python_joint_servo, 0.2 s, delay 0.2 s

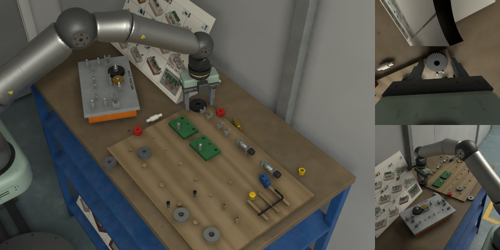R joints 19 51 6 68 -5 61 -83, 665 -183 27, 0 0 -100, 94 -34 0, 69. Torso joints 511. Base. Camera -37 -1047 1040, 43 56 -71, 80 -60 0
arm.servo_j([0.339, 0.887, 0.101, 1.194, -0.093, 1.065, -1.450])
arm.gripper.move(0.069)
torso.move(0.511)
base.move(0.000, 0.000, 0.000)

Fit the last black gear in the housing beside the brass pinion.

arm.servo_j([0.339, 0.885, 0.101, 1.199, -0.093, 1.062, -1.449])
arm.gripper.move(0.043)
